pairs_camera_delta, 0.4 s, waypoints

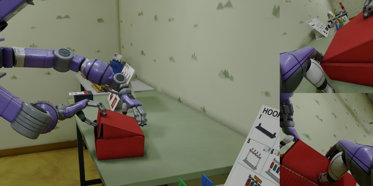R -165 102 1359, 81 56 18, 58 -80 -12, 45, tips 16 16 125, 21 76 125, 4 77 125, -12 77 122. L -38 138 1519, 2 100 -4, -68 4 73, 96, tips 15 12 123, 21 -106 124, 4 -106 125, -13 -107 122. Base. Camera 1305, -3 -98 -21

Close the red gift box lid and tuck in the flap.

R: position x=-11 y=+1 z=-4 rotation rx=-1.7 ry=-7.9 rz=+14.9 grip=-4 thumb thumb_x=+0 thumb_y=+4 thumb_z=-1 index index_x=+0 index_y=-1 index_z=+0 middle middle_x=+0 middle_y=+0 middle_z=+0 ring ring_x=+0 ring_y=-5 ring_z=+0 | L: position x=+0 y=+1 z=+0 rotation rx=+0.0 ry=+0.0 rz=-0.1 thumb thumb_x=+0 thumb_y=+0 thumb_z=+0 index index_x=+0 index_y=+1 index_z=+0 middle middle_x=+0 middle_y=+0 middle_z=+0 ring ring_x=+0 ring_y=+0 ring_z=+0 | base forward=+0 left=+0 turn_left=+0.0
